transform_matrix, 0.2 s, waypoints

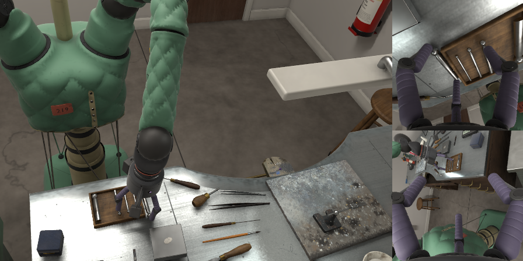R 390 -227 230, 65 58 -49, 50 -81 -29, 102. L 608 111 15, 0 -15 -99, 3 -99 15, 88. Camera 1108 7 873, -61 29 -74, 31 95 11
right matrix: 0.565 0.504 0.653 0.390 0.055 -0.813 0.580 -0.227 0.824 -0.291 -0.487 0.230; gripper: 0.102
left matrix: 1.000 0.030 0.003 0.608 0.030 -0.988 -0.150 0.111 -0.002 0.150 -0.989 0.015; gripper: 0.088

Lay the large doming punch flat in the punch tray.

right matrix: 0.564 0.505 0.654 0.390 0.056 -0.813 0.580 -0.227 0.824 -0.290 -0.486 0.230
left matrix: 0.999 0.037 0.016 0.608 0.039 -0.989 -0.145 0.110 0.010 0.145 -0.989 0.025; gripper: 0.080
